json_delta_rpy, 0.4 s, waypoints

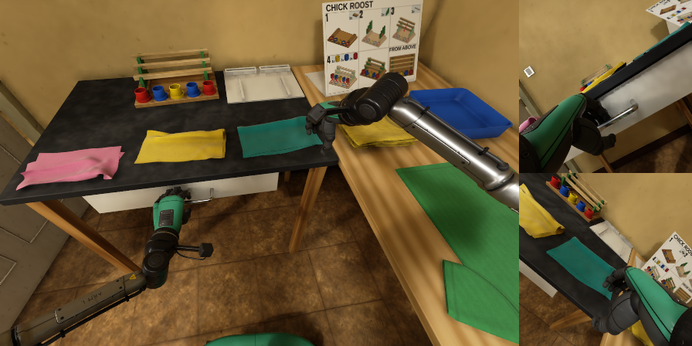R 574 -178 891, 7 1 -100, 97 24 7, 58, tips 15 10 124, 21 83 126, 4 83 125, -12 83 122, -27 85 109. L 508 182 717, 65 -4 -76, -76 -9 -65, 25, tips 15 -27 124, 21 -66 126, 4 -67 125, -13 -68 121, -28 -70 110. Base. Head -3 42. Camera 142 -4 1280, 64 -4 -76, -5 -100 1

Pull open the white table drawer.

{"right": {"grip": 0.61, "thumb": {"thumb_x": 0.2, "thumb_y": 0.3, "thumb_z": 0.0}, "index": {"index_x": 0.0, "index_y": 0.2, "index_z": 0.0}, "middle": {"middle_x": 0.0, "middle_y": 0.1, "middle_z": 0.0}, "ring": {"ring_x": 0.1, "ring_y": -0.1, "ring_z": -0.2}, "little": {"little_x": 0.1, "little_y": 0.2, "little_z": 0.0}}, "left": {"position": {"x": 0.9, "y": 0.3, "z": 3.4}, "rotation": {"roll": 0.0, "pitch": 0.5, "yaw": 0.0}, "grip": 0.10, "thumb": {"thumb_x": -0.9, "thumb_y": -6.3, "thumb_z": 0.0}, "index": {"index_x": 0.0, "index_y": 11.6, "index_z": 0.1}, "middle": {"middle_x": 0.0, "middle_y": 8.2, "middle_z": 0.1}, "ring": {"ring_x": 0.0, "ring_y": 6.6, "ring_z": 0.0}, "little": {"little_x": 0.9, "little_y": 11.0, "little_z": 0.0}}, "base": {"forward": -0.1, "left": 0.0, "turn_left": 0.0}}
